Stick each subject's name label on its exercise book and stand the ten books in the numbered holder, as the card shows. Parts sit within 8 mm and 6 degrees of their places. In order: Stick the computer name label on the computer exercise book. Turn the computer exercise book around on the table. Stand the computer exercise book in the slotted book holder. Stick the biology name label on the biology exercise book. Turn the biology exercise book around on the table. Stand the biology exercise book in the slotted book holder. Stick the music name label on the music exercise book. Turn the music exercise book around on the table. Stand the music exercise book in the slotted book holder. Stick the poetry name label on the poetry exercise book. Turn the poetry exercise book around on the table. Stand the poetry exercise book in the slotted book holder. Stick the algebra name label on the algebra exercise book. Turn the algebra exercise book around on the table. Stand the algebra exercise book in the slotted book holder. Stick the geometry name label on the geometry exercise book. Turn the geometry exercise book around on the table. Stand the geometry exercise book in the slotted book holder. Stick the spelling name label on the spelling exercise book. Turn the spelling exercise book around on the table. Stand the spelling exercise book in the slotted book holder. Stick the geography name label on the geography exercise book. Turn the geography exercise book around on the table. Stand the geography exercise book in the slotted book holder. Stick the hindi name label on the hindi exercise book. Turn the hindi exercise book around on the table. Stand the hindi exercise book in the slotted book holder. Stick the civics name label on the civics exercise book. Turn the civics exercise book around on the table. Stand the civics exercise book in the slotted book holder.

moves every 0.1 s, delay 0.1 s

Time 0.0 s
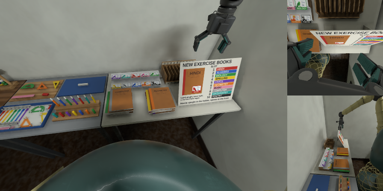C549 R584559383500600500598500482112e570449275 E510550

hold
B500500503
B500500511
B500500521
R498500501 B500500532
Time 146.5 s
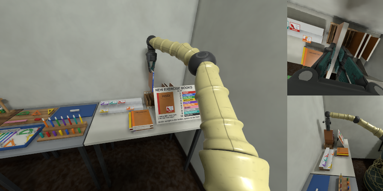C527 R519556483502600504599498517010e569519373 E471528

R499527503498500500500
R499515501
hold
hold
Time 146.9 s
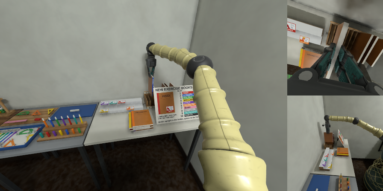C527 R519566484502600501599498517010e568524375 E471528

hold
hold
hold
hold
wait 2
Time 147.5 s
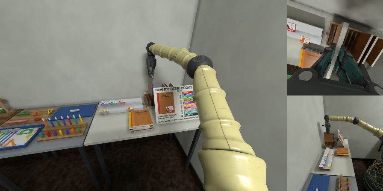C527 R519565484502600501599498517010e568524375 E471528

R500512499
R500525499
R501533501e511513503
R500533502501500500500e511514504
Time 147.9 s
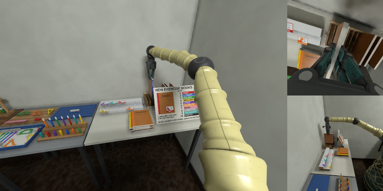C527 R519573484502600501599498517010e570525375 E471528

R499532501
R500529500501500500500
R499525500
R499522501
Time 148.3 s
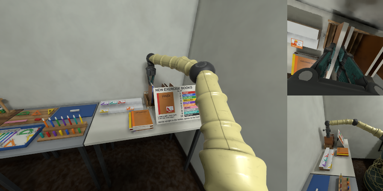C527 R520587485502600502599498517010e574531377 E471528

R499520501499500500500
R500518501499500500515
R500511501499500500506
hold
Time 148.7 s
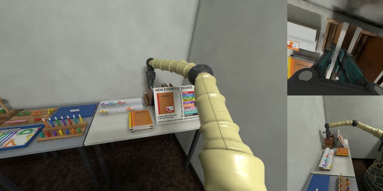C527 R520596486502600501599498517014e574534378 E471528

hold
hold
hold
R499487500e498499500
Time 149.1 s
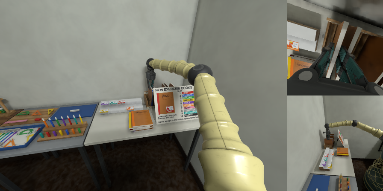C527 R519596486502600500599498517017e573535379 E471528

R497472499e495493498
R493459495501504499500e493485496
R488457490501510499507e494479492
R477476478502520499500e497471489
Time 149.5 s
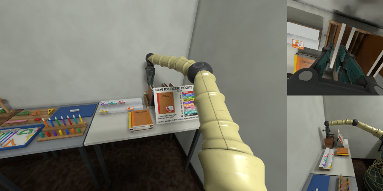C527 R517583485502600501599498512017e572531378 E471528

R466498468503530500515e501469487
R462512464504535500500e500467483
R464519463505536501506e499470485
R465524463506536503500
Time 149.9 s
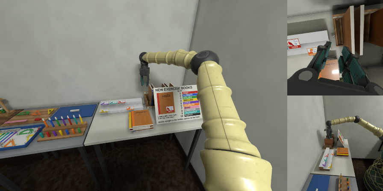C527 R503584472504600506595498468036e571518372 E471528

R465527465507536504500
R464529465508535506500e495481489
R464531464510533508500e494481489
R467532466511531510500e492480488
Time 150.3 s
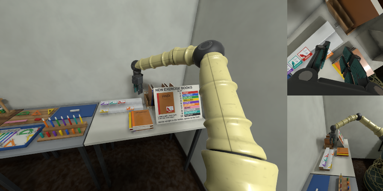C527 R488596457503599516565510424039e569508366 E471528

R469531469512528512500e487479487
R471535473511524513500e479481489
R474538478510521512500e470484492
R481536489507514509500e470493498
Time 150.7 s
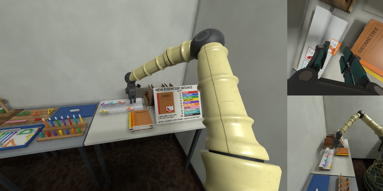C527 R475611445496594533527533409039e562499362 E471528

R489530500504507505500e478503505
R496519504
R499508502
hold
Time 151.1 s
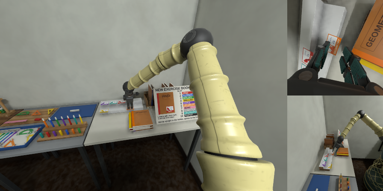C527 R471622444494592538515539409039e552499362 E471528

hold
R499510505
R498521509
R498525510
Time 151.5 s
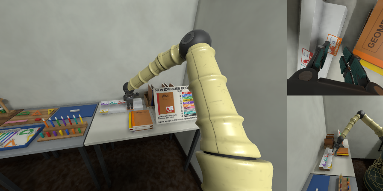C527 R471625445494592538515539409039e551500363 E471528

R499521509e493514510
R499516506e496512508
R499512505
R499506506
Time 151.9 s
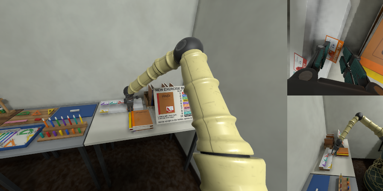C527 R470634449494592538515539409039e548506367 E471528

R499501506
R499497504499500500500
R499495502497500500500
R499494502492500499500
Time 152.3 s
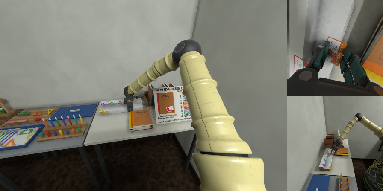C527 R470634451494593537515538409039e547508369 E471528

R499494502488500498500
R499497502491500498500
hold
R500499499499500500500
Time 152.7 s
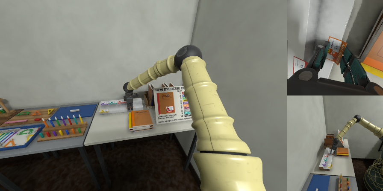C527 R470632451496597525516525405039e551513372 E471528

R500499499500500500476
R500500500
hold
hold
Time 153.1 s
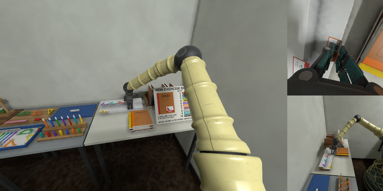C527 R470632452496597525516525404014e551513372 E471528

R500499499499500500500
R500501498493500499500
R500502497487500498485e504521511
R500503499485500498500
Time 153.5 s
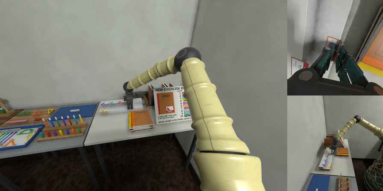C527 R470632451497598518516518403015e551515373 E471528

R501503500488500498500
R500502500493500499500
hold
hold
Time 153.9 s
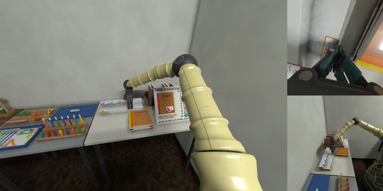C527 R470633451499600503516503401000e551523377 E471528

R501499500500500504500
R502497500499500509500
R503495500498500512500
R503493500498500512500
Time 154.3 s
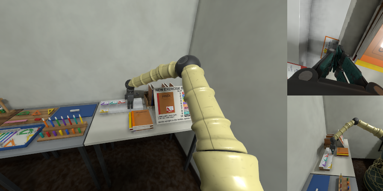C527 R470633451491600502516503401000e555524377 E471528

R502491500498500509500e526509501
R501489500499500505500
R499479500500500499500
R497471499501500495500
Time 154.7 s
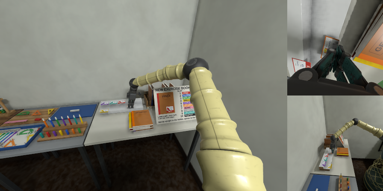C527 R471629451481598500516503401000e565527377 E471528

R497478498501500495500
R499492499
R501501501
hold
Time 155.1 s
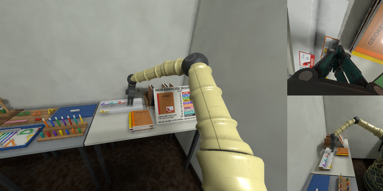C527 R471621451486599501516503401000e562521375 E471528

R499497499
R501486495e506494496
R505475491501500499500e512488492
R515473479502500499500
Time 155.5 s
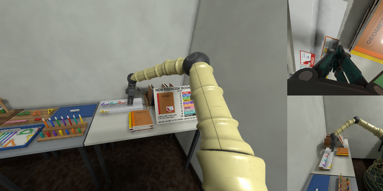C527 R471618450486599501516504401000e563520374 E471528

R524478467503500498500
R530486460504499497500e536473476
R532492458505499496500e536475474
R533496458506500496500e533475472
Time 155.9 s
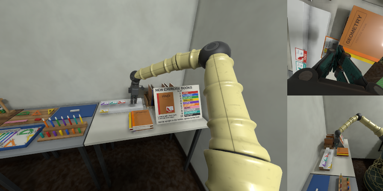C527 R482610436489599507517509402000e575509366 E471528

R533495458507501496500e530474470
R534495457507502496500e530476469
R535499457507503497500e529479468
R532508461507503498500e523482472
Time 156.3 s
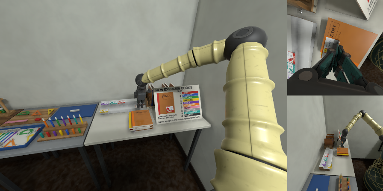C527 R496608418494598519516520403000e590498353 E471528

R526516466507502498500e514485478
R516521477506501499500e503490489
R507520488505501499500e495494498
R502512496e494497501
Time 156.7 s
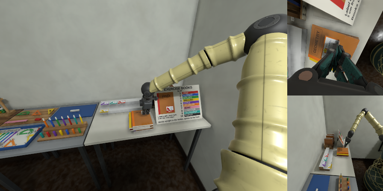C527 R506615405495596529513529405000e597492343 E471528

R500504499501500500500
hold
hold
hold
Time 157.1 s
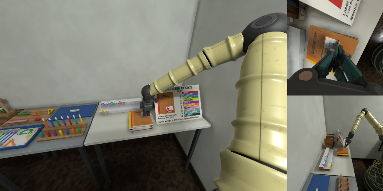C527 R506617405496595531513531406000e595491343 E471528

hold
R500500500
R500501501
hold
R499500500
